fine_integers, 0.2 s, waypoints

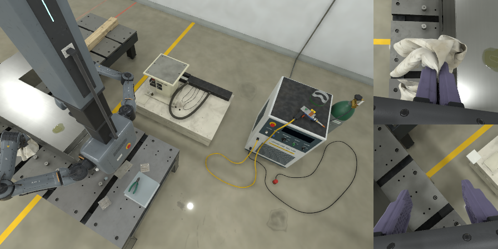R 626 -482 544, 46 -27 -85, -50 -86 0, 75. L 562 253 636, 53 -9 -84, -16 -99 0, 7. Base. Camera -654 328 1944, 19 -49 -85, -89 -46 6
62564,-48152,54384,27869,-7513,8048,7473,56209,25279,63559,29606,-2447,8694,725,0,0,0

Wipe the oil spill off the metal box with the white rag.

62523,-48150,54407,27873,-7515,8050,7473,56220,22294,63951,29294,-3171,8770,405,1,4,1
